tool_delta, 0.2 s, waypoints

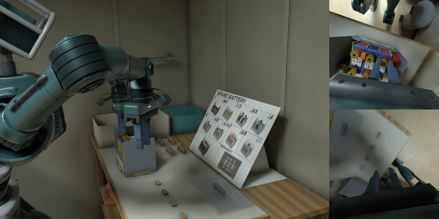R -74 288 813, -2 100 0, -43 -1 -90, 28. L -187 360 1170, 0 100 0, -41 0 91, 20. Base. Camera 1289, -1 23 97, 100 5 0

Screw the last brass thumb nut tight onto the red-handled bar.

R500500500 L499499500500500554480 B500500500
